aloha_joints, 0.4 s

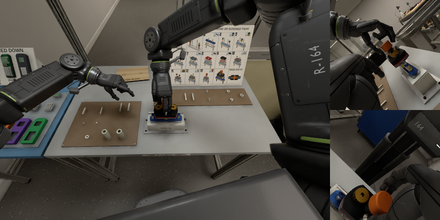R joints 126 12 -143 90 164 -80 -139, 425 -90 162, 0 0 -100, -99 12 0, 42, tips 13 12 105, 20 66 105, 6 66 105, -8 34 55, -18 33 50. L joints 78 34 -85 71 144 -74 -87, 518 62 133, -15 -40 -90, 32 84 -43, 46, tips 12 1 103, 13 -79 103, 5 -36 62, -8 -33 55, -18 -32 50. Torso joints 739. Base. Head -13 53. Camera 127 -16 534, 58 -14 -80, -23 -97 0
[1.367, 0.601, -1.484, 1.245, 2.512, -1.284, -1.515, 0.57, 0.012, 0.001, 0.103, 0.013, -0.079, 0.103, 0.005, -0.036, 0.062, -0.008, -0.033, 0.055, -0.018, -0.032, 0.050, 2.198, 0.201, -2.501, 1.571, 2.861, -1.400, -2.423, 0.51, 0.013, 0.012, 0.105, 0.020, 0.066, 0.105, 0.006, 0.066, 0.105, -0.008, 0.034, 0.055, -0.018, 0.033, 0.050, 0.739, 0.000, 0.000, 0.000, -0.228, 0.931]

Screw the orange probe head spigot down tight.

[1.367, 0.600, -1.484, 1.245, 2.512, -1.284, -1.515, 0.57, 0.012, 0.001, 0.102, 0.013, -0.079, 0.103, 0.005, -0.036, 0.062, -0.008, -0.033, 0.054, -0.018, -0.032, 0.050, 2.196, 0.199, -2.500, 1.569, 2.862, -1.399, -2.422, 0.40, 0.013, 0.017, 0.105, 0.020, 0.061, 0.105, 0.006, 0.061, 0.105, -0.008, 0.034, 0.055, -0.017, 0.033, 0.050, 0.739, 0.000, 0.000, 0.000, -0.227, 0.930]
